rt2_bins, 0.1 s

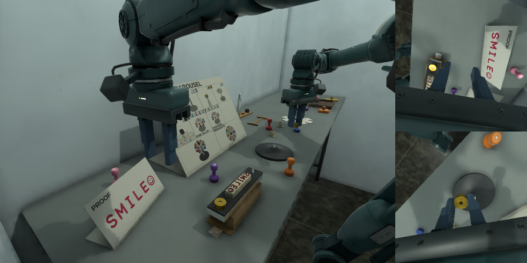R 304 -208 132, 0 0 -100, 72 70 0, 25. L 559 258 202, 0 0 -100, 98 -22 0, 40. Base. Camera 373 534 374, 35 -86 -37, -93 -37 -2

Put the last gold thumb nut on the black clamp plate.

0 137 147 129 128 128 163 230 128 128 128 128 128 128 163 128 128 128
